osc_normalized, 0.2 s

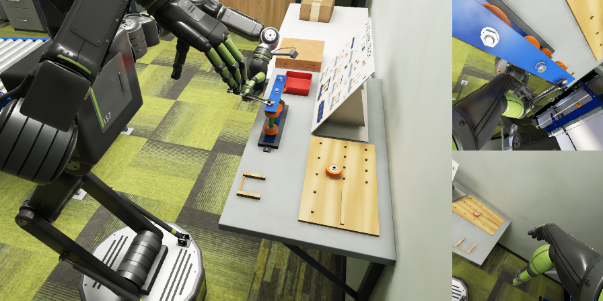R 405 -134 1282, 0 0 -100, 100 0 0, 96, tips 15 -12 123, 21 106 124, 4 106 125, -13 107 122, -28 104 102. L 375 325 949, -26 -96 -5, -1 -5 100, 0, tips 14 -40 123, 24 -53 125, 5 -54 124, -11 -43 56, -22 -42 51. Base. Camera 590 -652 1599, -22 71 -67, 96 26 -3

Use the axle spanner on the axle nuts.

[0.000, 0.000, 0.000, 0.000, 0.000, 0.000, -1.00, 0.000, 0.000, 0.000, 0.000, 0.000, 0.000, 0.000, 0.000, 0.000, 0.000, 0.000, 0.000, 0.000, 0.000, 0.000, 0.016, -0.002, -0.003, 0.000, 0.000, 0.000, 1.00, 0.000, 0.000, 0.000, 0.000, 0.000, 0.000, 0.000, 0.000, 0.000, 0.000, 0.000, 0.000, 0.000, 0.000, 0.000, 0.000, 0.000, 0.000]
